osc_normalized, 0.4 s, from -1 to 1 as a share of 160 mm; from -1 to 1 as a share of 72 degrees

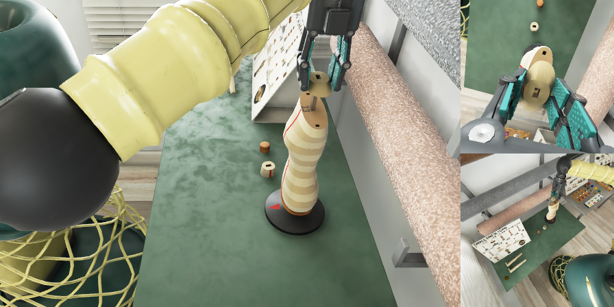R 702 1 362, -1 0 -100, 97 23 0, 43. Base. Camera 678 -607 698, -16 73 -66, 98 22 1

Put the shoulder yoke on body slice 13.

[0.002, 0.003, -0.048, 0.000, 0.000, 0.000, 0.34, 0.000, 0.000, 0.000]
